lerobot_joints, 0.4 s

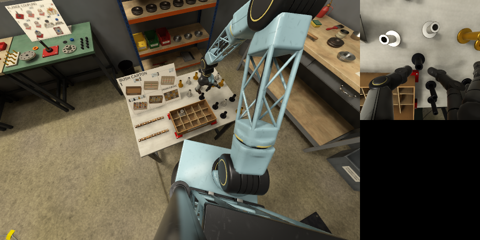R joints -9 40 10 110 -20 31 90, 663 168 100, 3 -5 -100, 57 -82 6, 38, tips 0 -32 176, 30 124 157, 0 30 178, -30 125 156. Torso joints 557. Base. Head 13 65. Camera 0 217 887, 42 9 -90, 22 -98 0
{"j1.pos": -8.8, "j2.pos": 40.2, "j3.pos": 10.4, "j4.pos": 110.2, "j5.pos": -20.2, "j6.pos": 30.6, "j7.pos": 89.8, "grip.pos": 25, "thumb_x.pos": 0.0, "thumb_y.pos": -31.5, "thumb_z.pos": 176.2, "index_x.pos": 30.3, "index_y.pos": 124.3, "index_z.pos": 156.7, "middle_x.pos": 0.0, "middle_y.pos": 29.6, "middle_z.pos": 178.4, "ring_x.pos": -30.3, "ring_y.pos": 124.8, "ring_z.pos": 156.3, "t1.pos": 557.4, "forward.pos": 0.0, "left.pos": 0.0, "turn_left.pos": 0.0, "pan.pos": 12.7, "tilt.pos": 64.8}

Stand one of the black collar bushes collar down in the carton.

{"j1.pos": -10.0, "j2.pos": 42.7, "j3.pos": 8.9, "j4.pos": 110.6, "j5.pos": -20.9, "j6.pos": 27.5, "j7.pos": 90.6, "grip.pos": 26, "thumb_x.pos": 0.0, "thumb_y.pos": -32.5, "thumb_z.pos": 176.2, "index_x.pos": 30.3, "index_y.pos": 124.4, "index_z.pos": 156.6, "middle_x.pos": 0.0, "middle_y.pos": 30.4, "middle_z.pos": 178.3, "ring_x.pos": -30.3, "ring_y.pos": 124.8, "ring_z.pos": 156.3, "t1.pos": 557.6, "forward.pos": 0.2, "left.pos": 0.0, "turn_left.pos": 0.0, "pan.pos": 12.6, "tilt.pos": 64.8}
